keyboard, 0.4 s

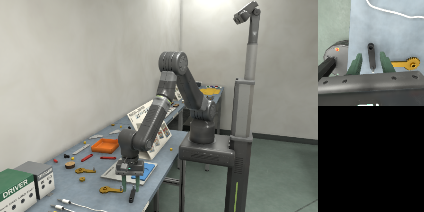R -117 585 908, 0 100 0, -100 0 5, 42. Base. Camera 644, 0 24 97, 100 0 0

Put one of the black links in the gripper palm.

> f2 q1
